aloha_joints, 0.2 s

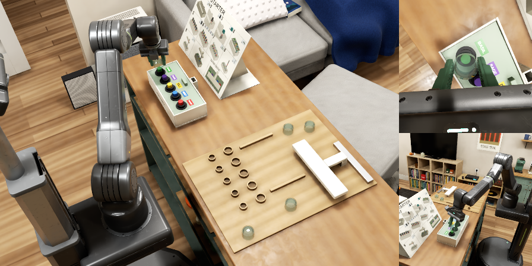R joints -64 56 58 0 52 -1, 425 591 135, 11 21 -97, 90 -43 0, 39. Torso joints 506. Base. Camera 7 -916 1432, 23 62 -75, 90 -43 -8
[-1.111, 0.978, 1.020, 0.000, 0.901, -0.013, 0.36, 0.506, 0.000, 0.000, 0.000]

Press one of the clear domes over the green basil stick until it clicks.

[-1.110, 0.991, 1.004, 0.003, 0.897, -0.011, 0.27, 0.506, 0.000, 0.000, 0.000]
